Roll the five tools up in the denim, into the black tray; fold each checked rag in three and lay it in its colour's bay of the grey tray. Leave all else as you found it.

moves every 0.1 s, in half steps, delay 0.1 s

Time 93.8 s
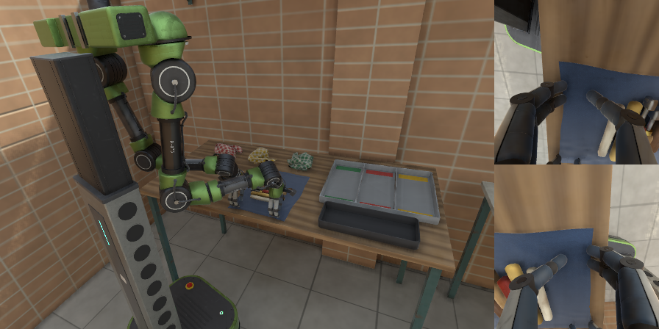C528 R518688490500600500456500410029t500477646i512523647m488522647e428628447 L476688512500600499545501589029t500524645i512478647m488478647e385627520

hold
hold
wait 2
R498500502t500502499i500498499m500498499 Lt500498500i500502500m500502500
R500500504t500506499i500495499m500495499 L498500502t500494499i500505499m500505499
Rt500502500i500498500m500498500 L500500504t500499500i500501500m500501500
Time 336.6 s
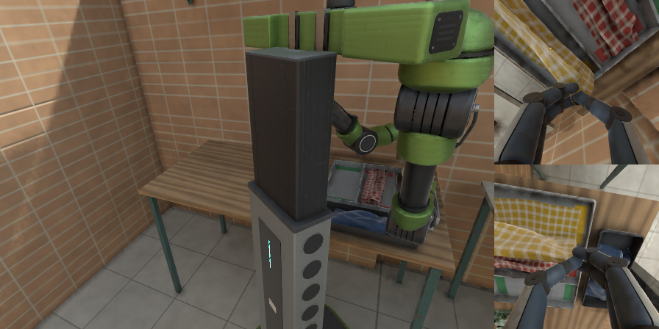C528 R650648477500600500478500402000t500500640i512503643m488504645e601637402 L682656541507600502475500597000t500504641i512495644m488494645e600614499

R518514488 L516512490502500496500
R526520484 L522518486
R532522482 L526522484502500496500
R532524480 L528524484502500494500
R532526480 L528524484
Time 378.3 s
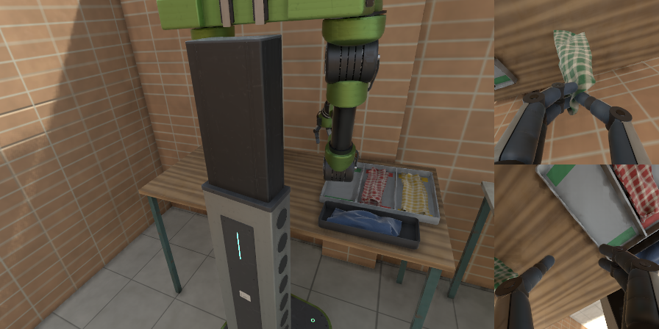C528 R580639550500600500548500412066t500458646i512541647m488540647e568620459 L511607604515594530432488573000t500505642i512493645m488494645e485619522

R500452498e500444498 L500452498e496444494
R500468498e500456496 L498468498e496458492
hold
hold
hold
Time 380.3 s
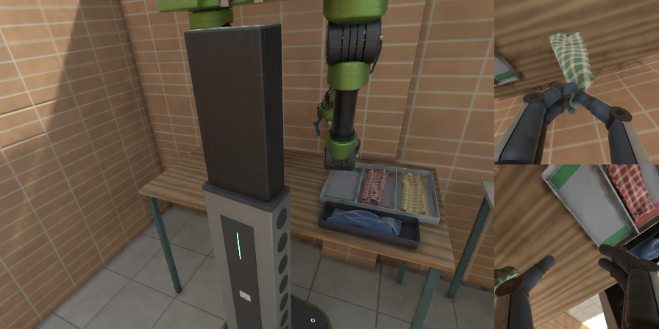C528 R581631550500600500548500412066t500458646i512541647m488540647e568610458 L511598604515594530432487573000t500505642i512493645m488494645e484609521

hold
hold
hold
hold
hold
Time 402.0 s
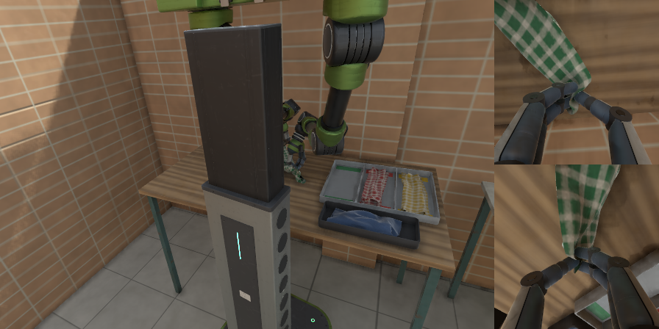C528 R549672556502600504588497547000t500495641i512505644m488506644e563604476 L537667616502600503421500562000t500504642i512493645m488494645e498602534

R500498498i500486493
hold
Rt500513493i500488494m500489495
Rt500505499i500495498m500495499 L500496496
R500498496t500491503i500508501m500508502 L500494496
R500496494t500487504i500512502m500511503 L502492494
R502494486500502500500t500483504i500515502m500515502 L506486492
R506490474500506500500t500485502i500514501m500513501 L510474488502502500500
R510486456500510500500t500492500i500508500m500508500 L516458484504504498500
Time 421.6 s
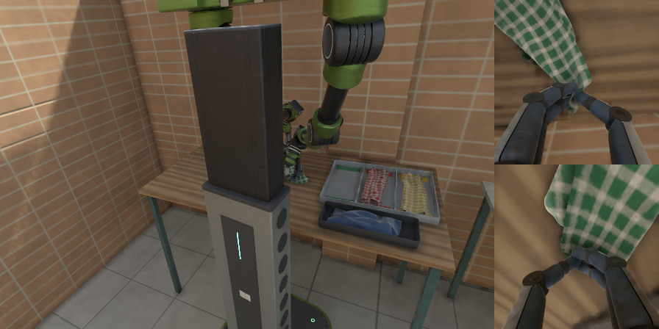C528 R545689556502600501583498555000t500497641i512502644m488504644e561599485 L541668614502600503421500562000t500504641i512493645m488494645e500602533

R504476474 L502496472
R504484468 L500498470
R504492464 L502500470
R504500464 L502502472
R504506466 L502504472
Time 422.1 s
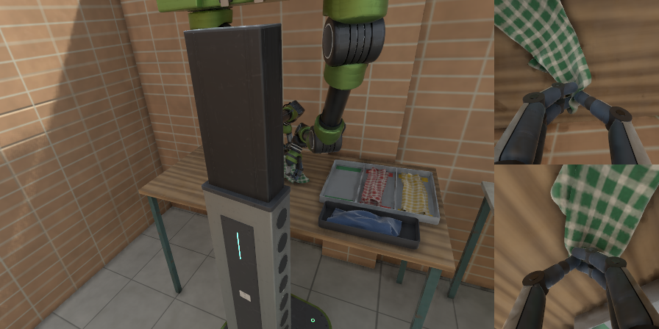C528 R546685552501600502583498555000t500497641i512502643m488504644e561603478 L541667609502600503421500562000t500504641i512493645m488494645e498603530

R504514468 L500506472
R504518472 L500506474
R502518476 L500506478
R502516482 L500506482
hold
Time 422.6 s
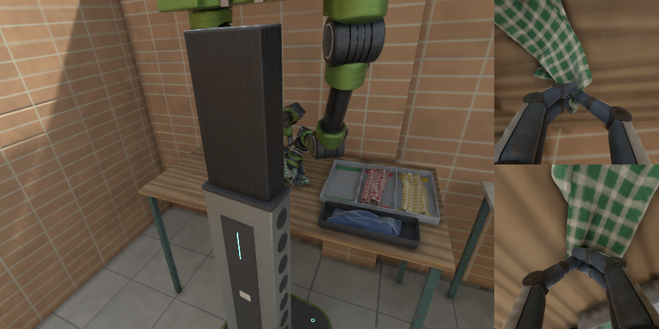C528 R547688546501600501583498555000t500497641i512502643m488504644e562606472 L541669604502600503421500562000t500504641i512493645m488494645e497605527

hold
hold
R500500496
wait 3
R500498498500498500500
R500486500502494500500t500513494i500492496m500489495
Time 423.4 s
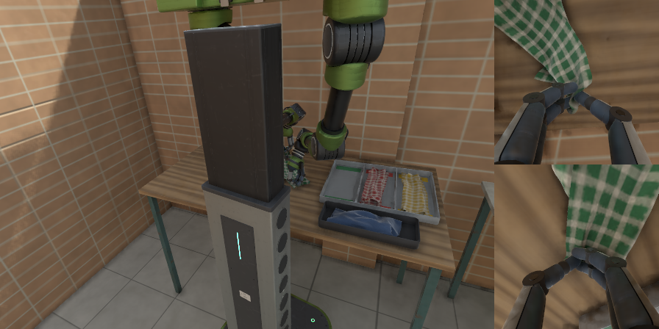C528 R547689545501600501583498555000t500497641i512501643m488504644e562606471 L542669603502600503421500562000t500504641i512493645m488494645e496605526

R502476502502490500500t500502499i500500499m500498499
R502472504500484500500t500487503i500514502m500511502
R504478504500478500500t500488504i500511503m500509503
R504492504500476500500t500480504i500517503m500517503
R504506504500478500500t500485502i500514502m500514501
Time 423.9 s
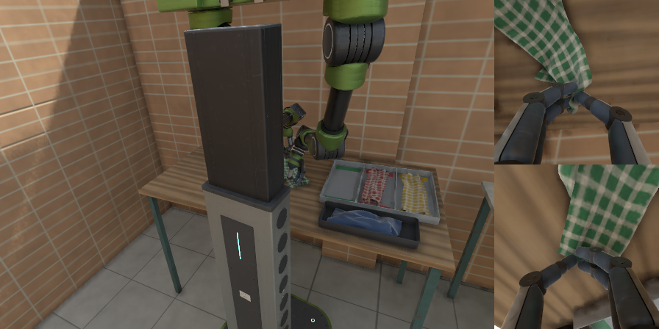C528 R547686546501600502579498562004t500489644i512510645m488511645e562606472 L542669603502600503421500562000t500504641i512493645m488494645e496605526

R502514502
R502518500500492500500i500506500
hold
hold
hold
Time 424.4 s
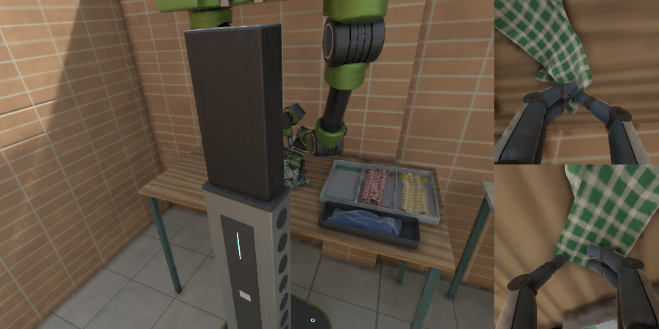C528 R548688546501600502572498569032t500475646i512524647m488524646e561605475 L542669603502600503421500562000t500504641i512493645m488494645e496605526

hold
R494498500
R490496502
R486498504
R486504504
R490510502
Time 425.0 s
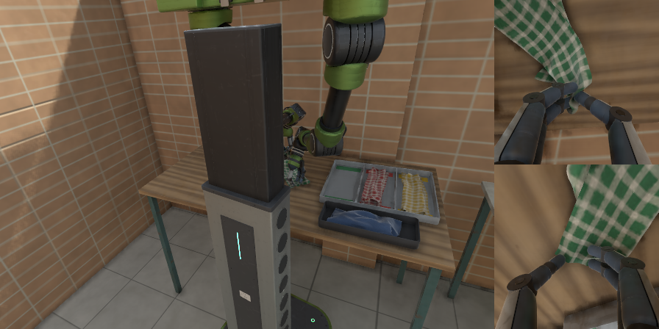C528 R547688547501600502572498569033t500474646i512524647m488525646e561604476 L542669603502600503421500562000t500504641i512493645m488494645e496605526

R494514500
R498514498
R500512498
hold
R500510498
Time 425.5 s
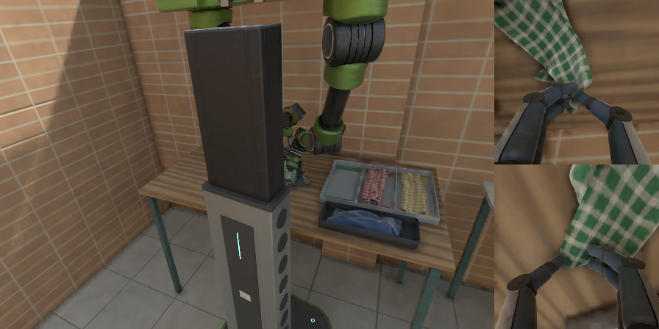C528 R545690547501600502572498569032t500475645i512524647m488525646e561603477 L542669603502600503421500562000t500504641i512493645m488494645e496605526

Rt500499501
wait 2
Rt500501500i500498500m500499500
Rt500506499i500494499m500495499
Rt500511497i500490498m500491498
Rt500512497i500490498m500491498
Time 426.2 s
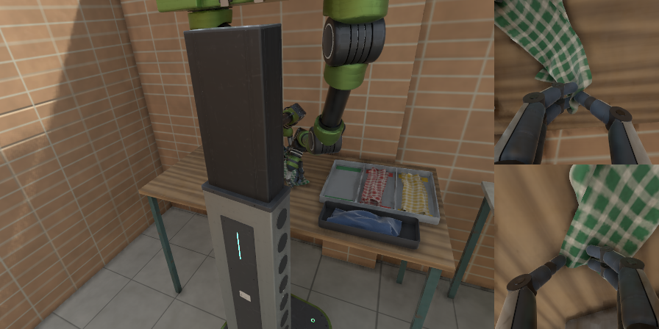C528 R545690548500600502572498569027t500477644i512522646m488522646e561603478 L542669603502600503421500562000t500504641i512493645m488494645e496605526

Rt500513496i500490497m500490497
Rt500507498m500493499
Rt500502500i500497500m500497500
Rt500497503i500501502m500501502
Rt500496503
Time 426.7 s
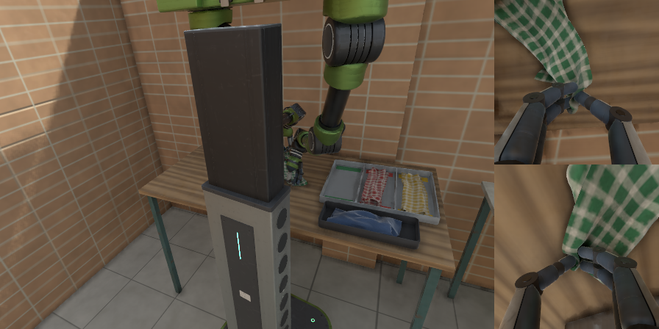C528 R545690548501600502572498569004t500490641i512511643m488511643e560603478 L542669603502600503421500562000t500504641i512493645m488494645e496605526

Rt500494503i500504502m500504502
Rt500491503i500507502m500506502
Rt500493503i500505502m500505502
Rt500492504i500505503m500505503
Rt500496502i500502501m500503502
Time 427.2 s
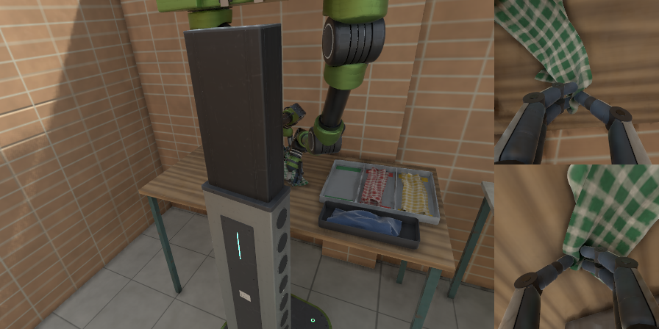C528 R545690548501600502572498569011t500486643i512515645m488515645e560603478 L542669603502600503421500562000t500504641i512493645m488494645e496605526

Rt500503499i500497499m500497499
Rt500509496i500491497m500492497
Rt500509497
Rt500511495i500490496m500491497
Rt500509497i500493498m500493499
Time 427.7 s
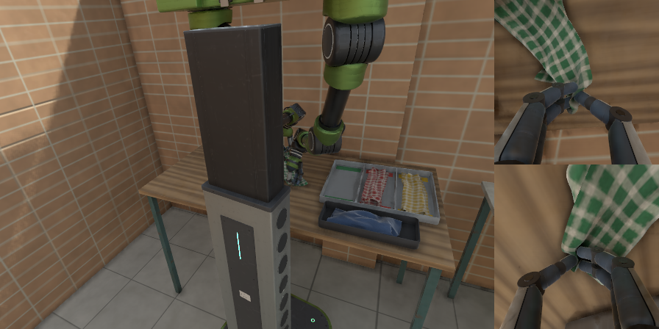C528 R545690548501600502572498569000t500493641i512508643m488509643e560603478 L542669603502600503421500562000t500504641i512493645m488494645e496605526

Rt500508497i500493498m500493499
Rt500508496m500493498
Rt500512495i500490497m500491497
Rt500512494i500490496m500491496
R500502496t500513493i500489495m500490496
R500500496t500515492i500488495m500488495
Ri500487495
hold
hold
Ri500487494m500488495
Rt500516492
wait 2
R500494496500502500500t500516491
R502486496500504500500i500486494m500487494
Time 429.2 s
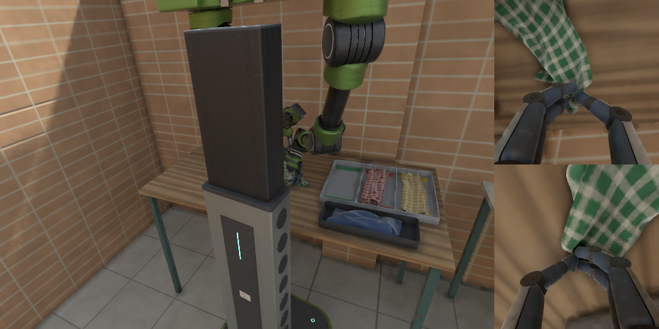C528 R545690548501600502572498569000t500494642i512507644m488506644e560603478 L542669603502600503421500562000t500504641i512493645m488494645e496605526

R502472498502508500500
R502462498502512500500
R504456498504516500500
R504454498504518500500
R506454498504520500500
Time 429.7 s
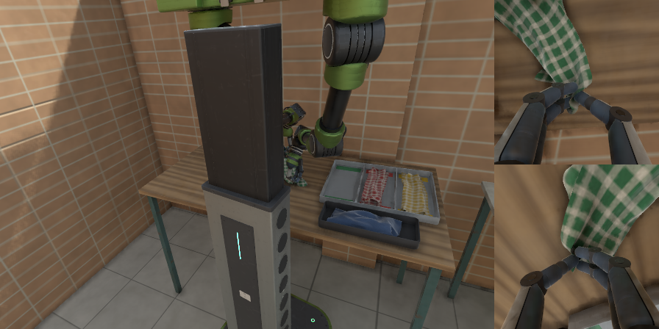C528 R546685548501600503576497565000t500494642i512507644m488506644e561605474 L542669603502600503421500562000t500504641i512493645m488494645e496605526

R506452498504522500500
R506452498504526502500
R504454498506528502500
R504460498506526502500
R502470496504520502500
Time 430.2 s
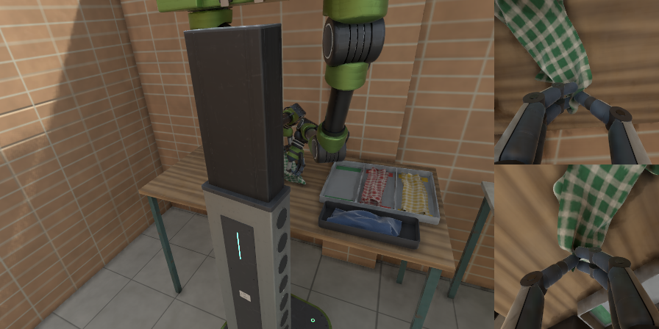C528 R547676548501600506585496552000t500494642i512507644m488506644e562607468 L542669603502600503421500562000t500504641i512493645m488494645e496605526

R502480498502514500500
hold
hold
hold
hold
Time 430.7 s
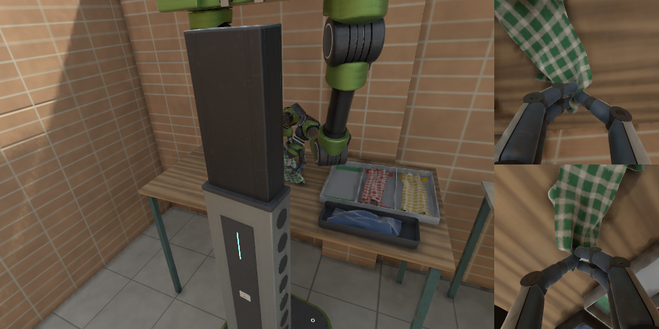C528 R547672548502600507590495543000t500494642i512507644m488506644e562608465 L542669603502600503421500562000t500504641i512493645m488494645e496605526

hold
R502488498504504502500 L502488498
R506474498506510502500 L506478500
R512456498508516502500 L512460502500502502500
R516442500512522502500 L516448506
R520434500512526502500 L520440506498504502500
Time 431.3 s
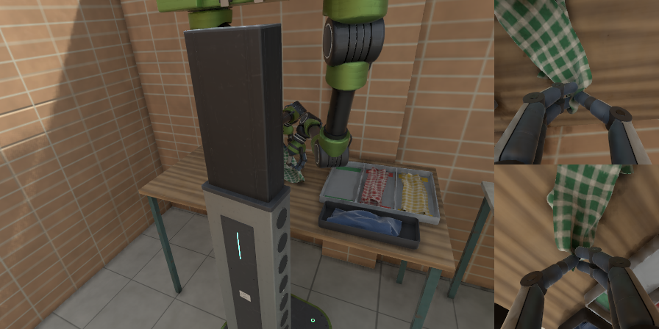C528 R548668548501599510592495538000t500494642i512507644m488506644e562609463 L543665603502600503422500562000t500504641i512493645m488494645e497605526

R520430504514530502500 L522436508
R520430504514530504500 L522434508498504500500
R520428504514530504500 L520434508
R518428504514530504500 L520434508
R518428502514530504500 L520434508500502500500
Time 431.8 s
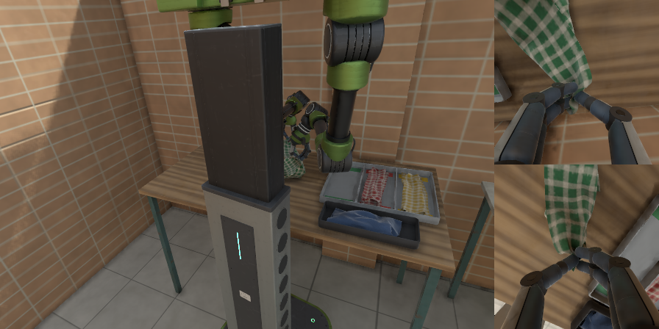C528 R552654549502598519598495518000t500494642i512506644m488506644e563611457 L547653605502600502423500564000t500504641i512493645m488494645e500603529

R520430504514530506500 L524432508500504500500
R522430504514528506500 L526432508498504502500
R526432504512526506500 L528432510498504502500
R530432506510524506500 L530432512
R534434506508522504500 L532434516500504500500
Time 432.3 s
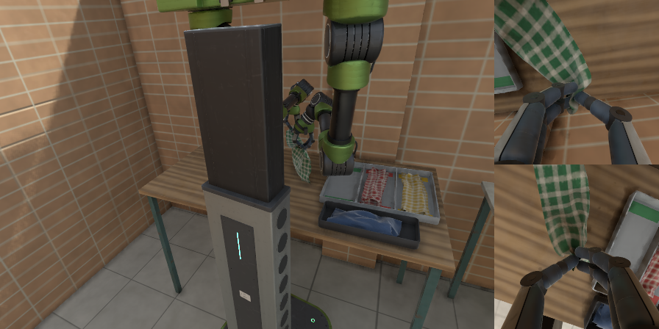C528 R557640550503596528600498498000t500494642i512506644m488506644e564611453 L552640607501600501425500566000t500504641i512493645m488494645e505600533

R536436508508520504500 L536436518500504500500
R538440508506518504500 L538438518500504500500
R538442510506516504500 L538440516498504500500
R538442510504514504500 L540442516498504500500
R538442510504514502500 L540442516500504500500
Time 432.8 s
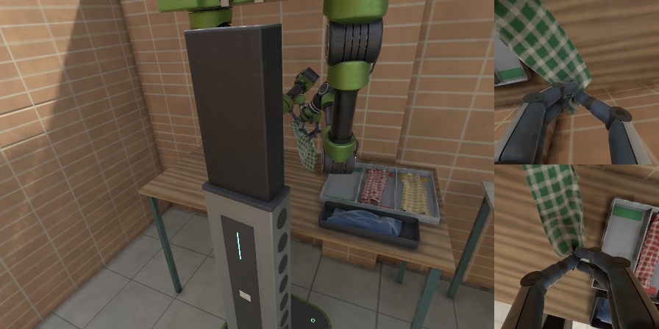C528 R564628552503595532599501485000t500494642i512506644m488506644e565611454 L559628611501600501426500568000t500504641i512493645m488494645e512594539

R538440510504514502500 L540440518500504500500
R538442512504514502500 L540438518500504500500
R538442512502514504500 L540438518500504500500
R538442512502514504500 L540440516500504500500
R534446510502514504500 L538446516500504500500
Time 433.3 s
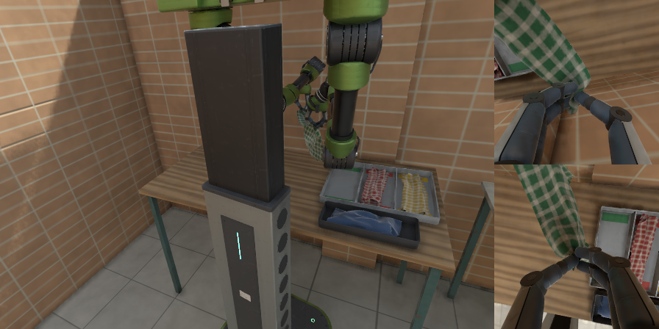C528 R573616555504594533597504475000t500494642i512506644m488506644e569609461 L568615616501600500428500570000t500504641i512493645m488494645e521584545

R532452508504512502500 L534450514500504500500
R526458506504510502500 L528456512500504500500
R522464506502508502500 L524462510
R516472504502506502500 L518470508
R512478504 L512478504500502500500
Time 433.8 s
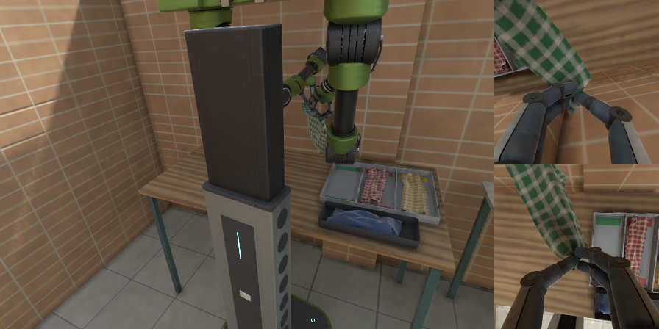C528 R578608557505594535595506469000t500494642i512506644m488506644e571608465 L574607618500600500430500571000t500504641i512493645m488494645e525578549

L506486502
R504492500500502500500 L502492500
hold
hold
hold
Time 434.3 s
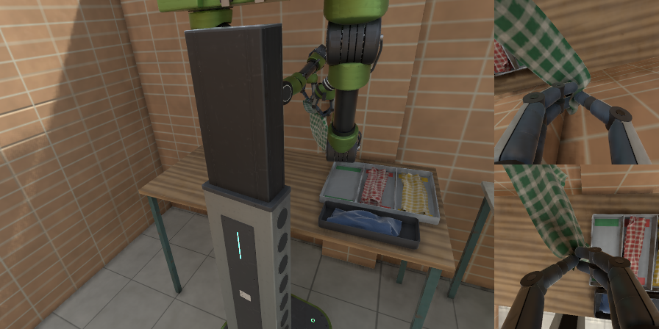C528 R580606558505594535594507467000t500494642i512506644m488506644e572607467 L576605619500600500430500572000t500504641i512493645m488494645e527575550

hold
hold
hold
L496498498
hold
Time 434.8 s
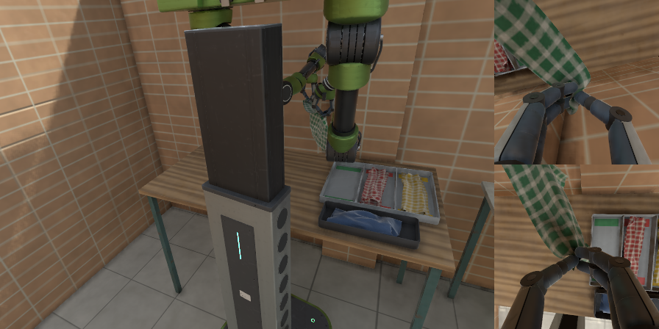C528 R580606558505594535594507467000t500494642i512506644m488506644e572607467 L576605619500600500430500572000t500504641i512493645m488494645e527575550

hold
hold
hold
hold
hold
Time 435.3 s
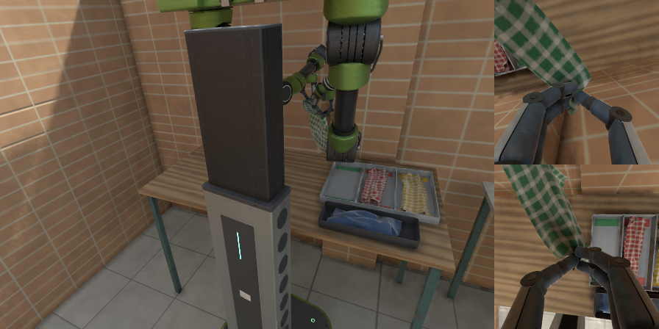C528 R580606558505594535594507467000t500494642i512506644m488506644e572607467 L575605619500600500430500572000t500504641i512493645m488494645e527575550

hold
hold
hold
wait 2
B500501498
B498503490
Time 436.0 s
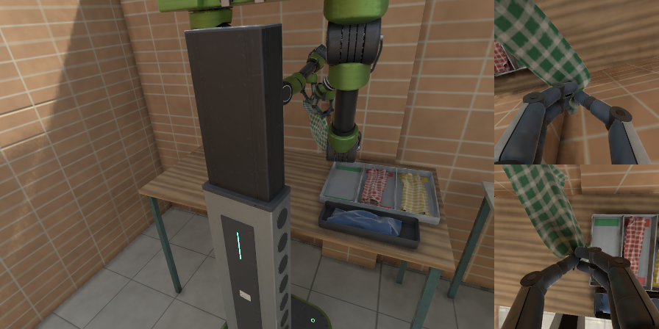C528 R580606558505594535594507467000t500494642i512506644m488506644e572607467 L575605619500600500431500572000t500504641i512493645m488494645e527575550

B495507477
B492511462
B490516448
B488519438
B487521431
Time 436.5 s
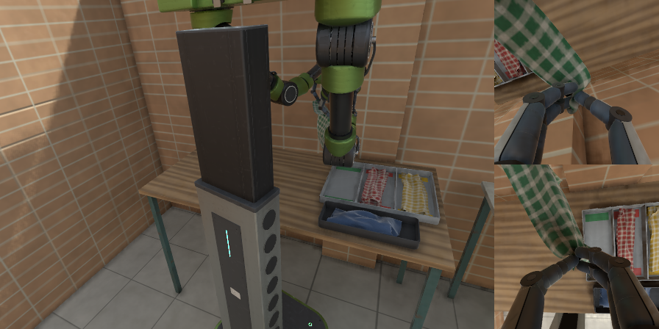C528 R586606548509594534589507455000t500494642i512506644m488506644e568607460 L590605609500600500440500580000t500504641i512493645m488494645e532576547

B486522427
B486523426
B487522428
B488520434
B490517444
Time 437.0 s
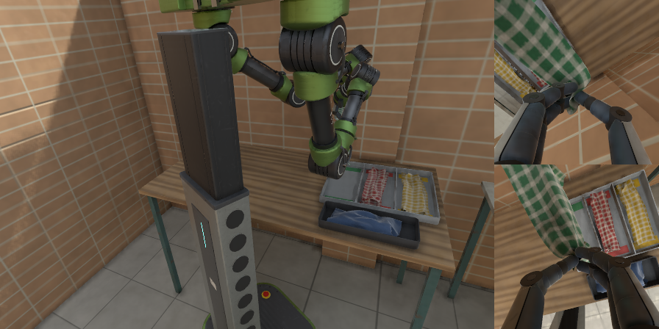C528 R596606523519594530573507432000t500494642i512506644m488506644e552607443 L616605580500600500465500594000t500504641i512493645m488494645e544575537

B492513456
B494508470
B497504485
hold
hold
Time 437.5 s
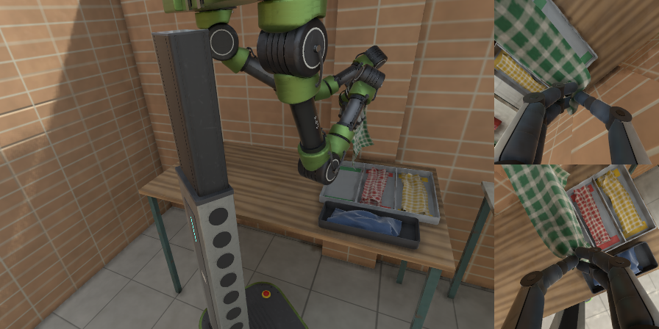C528 R597606514522594528566507425000t500494642i512506644m488506644e546607439 L623605569500600500475500597000t500504641i512493645m488494645e547575533

hold
hold
hold
hold
hold
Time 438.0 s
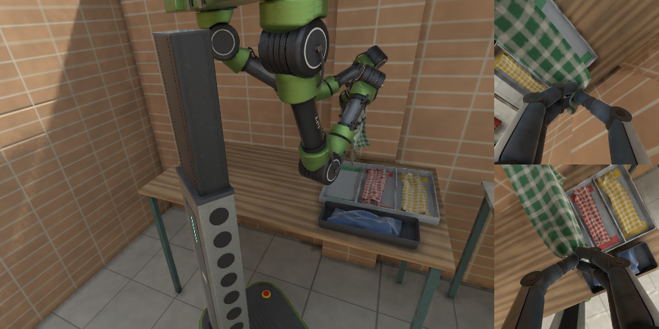C528 R597606514522594528566507425000t500494642i512506644m488506644e546607439 L624605570500600500475500597000t500504641i512493645m488494645e547575533

hold
hold
hold
hold
hold
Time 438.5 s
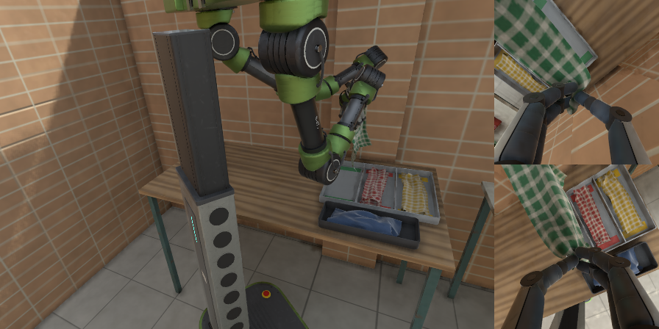C528 R598606514521594528566507425000t500494642i512506644m488506644e546607439 L624605570500600500475500597000t500504641i512493645m488494645e547575533

hold
hold
hold
hold
hold
hold
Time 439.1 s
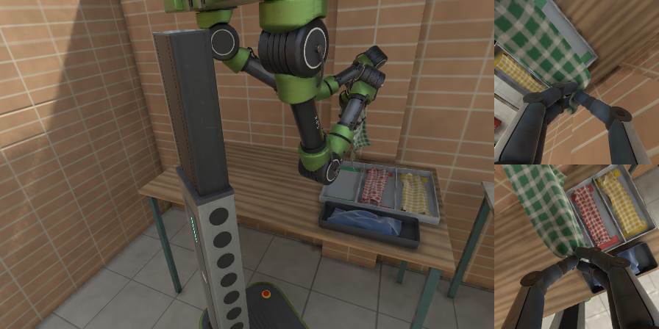C528 R597606514521594528566507425000t500494642i512506644m488506644e546607439 L624605570500600500475500597000t500504641i512493645m488494645e547575533

hold
hold
hold
hold
hold
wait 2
